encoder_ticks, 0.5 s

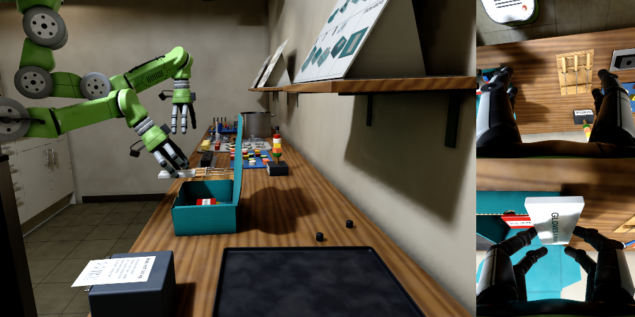R joints -48 -27 70 57 -1 -88 -17, 480 89 132, 60 3 -80, -4 100 0, 53, tips 18 -35 146, 18 34 146, -18 22 145, -18 -22 145. L joints 22 -18 90 42 62 -150 -59, 466 352 224, 0 0 -100, 16 99 0, 126, tips 19 74 146, 18 -74 147, -18 -74 146, -18 74 146. Torso joints 798. Base. Camera 620 -866 361, 4 98 -21, 100 -5 -3
1498,1745,2842,2697,2041,1043,1856,53,18,-35,146,18,34,146,-18,22,145,-18,-22,145,2294,1846,3069,2525,2753,337,1379,126,19,74,146,18,-74,147,-18,-74,146,-18,74,146,798,0,0,2048

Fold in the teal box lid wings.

1594,1770,2826,2686,2062,1088,1759,38,18,-28,145,18,26,145,-18,20,145,-18,-20,145,2293,1847,3068,2525,2753,337,1379,126,19,74,146,18,-74,147,-18,-74,146,-18,74,146,798,0,0,2048
